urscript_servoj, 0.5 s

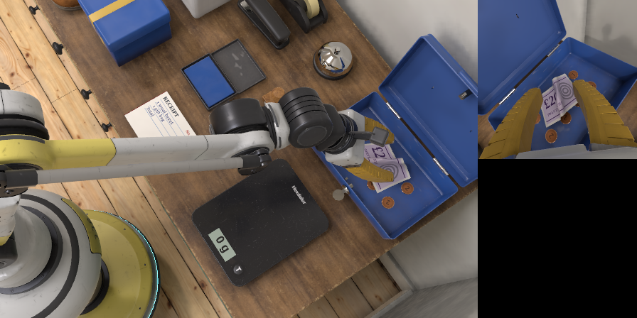R joints 17 28 122 -16 48 -151, 720 -268 67, 57 -39 -72, -61 -79 -6, 54. Torso joints 10. Camera 302 -364 1022, 18 24 -95, 84 -55 2
servoj([0.2968, 0.4843, 2.1379, -0.2830, 0.8453, -2.6431])
rq_move(130)
set_torso([0.010])

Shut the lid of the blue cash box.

servoj([0.3424, 0.3954, 1.8026, -0.0023, 0.8551, -2.4223])
rq_move(187)
